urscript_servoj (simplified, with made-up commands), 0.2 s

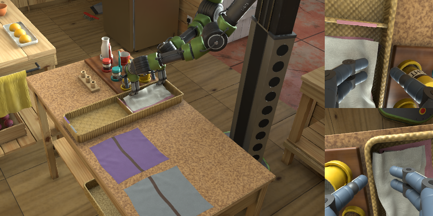R joints -35 7 73 -44 -94 -72, 454 -70 70, 3 -9 -100, -34 94 -10, 34, tips 0 -26 146, 12 25 147, -12 25 147. L joints -15 25 45 56 -51 95, 607 -16 69, 7 -19 -98, 33 -92 21, 34, tips 0 26 145, 12 -25 147, -12 -25 147. Torso joints 806. Base. Camera 904 1535 1183, -23 -75 -61, -96 26 3
right: servoj([-0.6081, 0.1234, 1.2803, -0.7627, -1.6358, -1.2647])
right: rq_move(186)
right: set_thumb([0.000, -0.026, 0.146])
right: set_index([0.012, 0.025, 0.147])
right: set_middle([-0.012, 0.025, 0.147])
left: servoj([-0.2582, 0.4368, 0.7929, 0.9831, -0.8960, 1.6549])
left: rq_move(187)
left: set_thumb([0.000, 0.026, 0.145])
left: set_index([0.012, -0.025, 0.147])
left: set_middle([-0.012, -0.025, 0.147])
set_torso([0.806])
set_base([0.000, 0.000, 0.0000])

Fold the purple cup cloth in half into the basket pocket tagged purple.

right: servoj([-0.5967, 0.1070, 1.3551, -0.7370, -1.6640, -1.3126])
right: rq_move(175)
right: set_thumb([0.000, -0.029, 0.146])
right: set_index([0.012, 0.028, 0.147])
right: set_middle([-0.012, 0.028, 0.147])
left: servoj([-0.2604, 0.4077, 0.8974, 0.9114, -0.9408, 1.7483])
left: rq_move(175)
left: set_thumb([0.000, 0.030, 0.145])
left: set_index([0.012, -0.028, 0.147])
left: set_middle([-0.012, -0.028, 0.147])
set_base([0.000, 0.000, -0.0002])
